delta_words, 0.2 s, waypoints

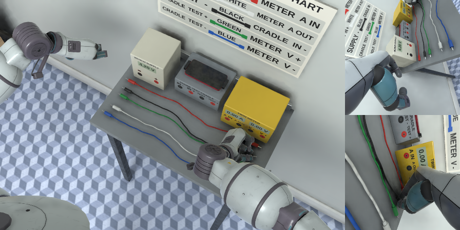R 261 1269 437, 63 76 -13, 23 -3 97, 0, tips 21 46 153, 24 69 155, 9 54 87. L -284 1149 756, 0 87 50, -100 0 -1, 19, tips 24 -30 133, 26 -85 135, 9 -54 93. Base. Camera 1290, 0 91 42, 100 0 0

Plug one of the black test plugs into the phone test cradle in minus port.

R up 12 tipaway 0t501505499i501496499m500500497 L up 1 away 1 open 1t500500500i500500500m500500500 B500500500
